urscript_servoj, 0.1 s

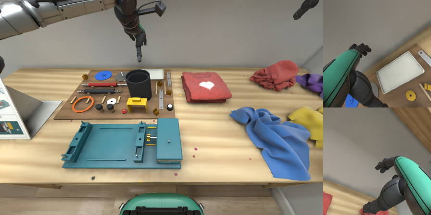R joints 86 61 -24 116 48 -92 38, 573 -327 351, 49 -8 -87, 85 -15 50, 86, tips 15 -4 125, 24 97 126, 6 97 126, -10 40 66, -21 39 59. L joints 120 25 -96 71 75 -68 49, 713 89 153, 2 1 -100, -100 1 -2, 96, tips 15 37 106, 21 -130 107, 4 -130 108, -13 -131 105, -30 -123 86. Torso joints 142. Base. Head 0 34. Camera 203 -1 372, 65 0 -76, 0 -100 0
servoj([1.4958, 1.0620, -0.4189, 2.0172, 0.8363, -1.5985, 0.6573]) # right
rq_move(26) # right
set_thumb([0.015, -0.004, 0.125]) # right
set_index([0.024, 0.097, 0.126]) # right
set_middle([0.006, 0.097, 0.126]) # right
set_ring([-0.010, 0.040, 0.066]) # right
set_little([-0.021, 0.039, 0.059]) # right
servoj([2.1002, 0.4342, -1.6833, 1.2324, 1.3022, -1.1913, 0.8603]) # left
rq_move(0) # left
set_thumb([0.015, 0.037, 0.106]) # left
set_index([0.021, -0.130, 0.107]) # left
set_middle([0.004, -0.130, 0.108]) # left
set_ring([-0.013, -0.131, 0.105]) # left
set_little([-0.030, -0.123, 0.086]) # left
set_torso([0.142])
set_base([0.000, 0.000, 0.0000])
set_head([0.0016, 0.5999])

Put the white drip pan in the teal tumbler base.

servoj([1.4976, 1.0630, -0.4175, 2.0223, 0.8372, -1.6024, 0.6595]) # right
rq_move(25) # right
servoj([2.1025, 0.4408, -1.6831, 1.2430, 1.3007, -1.1920, 0.8648]) # left
set_little([-0.031, -0.125, 0.083]) # left
set_base([0.012, -0.006, -0.0001])
